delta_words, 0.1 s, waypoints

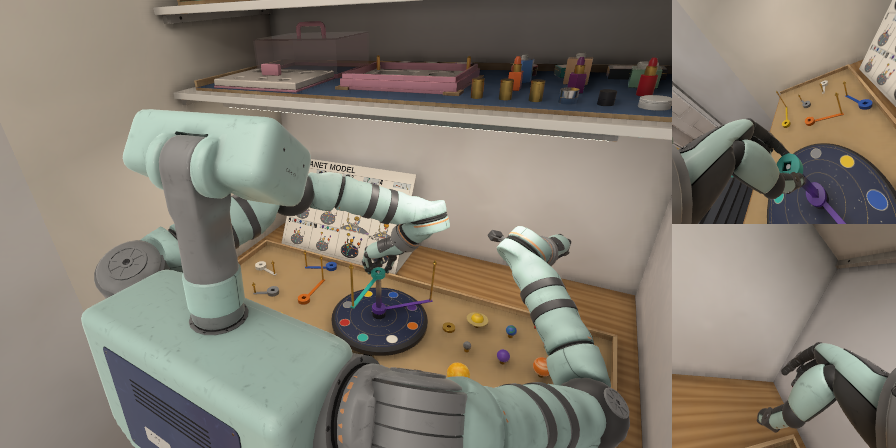R 440 536 775, 23 85 47, 87 -40 29, 35, tips 13 6 104, 13 71 105, 5 37 62. L 65 573 820, -2 96 26, 100 2 2, 15, tips 13 -19 104, 12 -58 105, 5 -37 53. Base. Camera 737, -3 48 88, 100 6 0

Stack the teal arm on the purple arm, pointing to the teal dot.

R right 0 open 1t500499500i500501500m500500500 L down 11 tipaway 1 close 15t504466486i507534483m500500500 B500501500
